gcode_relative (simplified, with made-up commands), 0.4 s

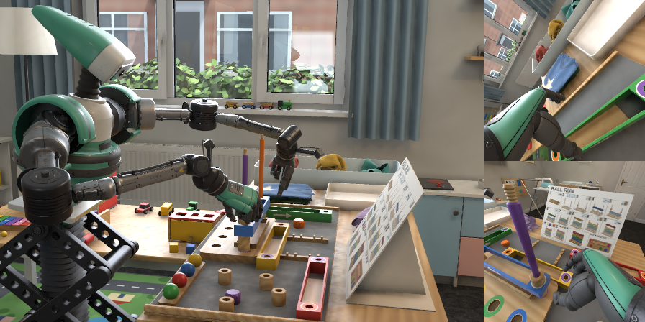R 533 -156 138, -2 54 -84, 100 6 1, 29, tips 15 17 124, 15 77 126, 6 44 69, -10 41 61, -21 40 56. L 587 336 97, -24 1 -97, -4 -100 0, 96, tips 15 11 123, 24 -103 125, 6 -104 126, -10 -40 67, -21 -39 60. Base. Camera 731 -1541 549, -14 97 -19, 99 15 1

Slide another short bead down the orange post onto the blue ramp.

T1 G91 G1 X28.8 Y-49.7 Z-12.2 A-0.2 B0.3 C13.1 S29.2
T1 M100 (middle) 0.2 -1.1 3.0
T1 M100 (ring) 0.1 -0.1 2.3
T1 M100 (little) -0.4 0.1 1.4
T2 G91 G1 X-0.7 Y-6.0 Z-30.5
